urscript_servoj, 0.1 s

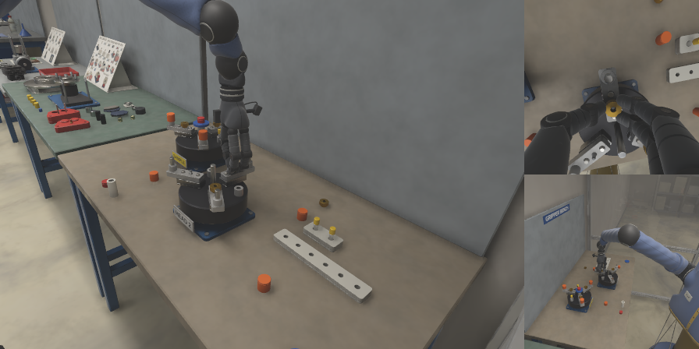R joints 123 -5 110 111 58 26 -66, 584 -647 138, -4 -4 -100, -67 -74 6, 14, tips 0 -20 176, 15 17 177, -15 18 178. Torso joints 574. Base. Camera -137 -968 540, 83 27 -48, 34 -94 5
servoj([2.1521, -0.0808, 1.9243, 1.9408, 1.0204, 0.4572, -1.1516])
rq_move(231)
set_thumb([0.000, -0.020, 0.176])
set_index([0.015, 0.017, 0.177])
set_middle([-0.015, 0.018, 0.178])
set_torso([0.574])
set_base([0.000, 0.000, 0.0000])

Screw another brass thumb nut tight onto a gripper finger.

servoj([2.1546, -0.0815, 1.9269, 1.9420, 1.0135, 0.4631, -1.0995])
rq_move(254)
set_thumb([0.000, 0.007, 0.163])
set_index([0.015, 0.001, 0.170])
set_middle([-0.015, -0.005, 0.168])
set_base([0.000, 0.000, -0.0003])
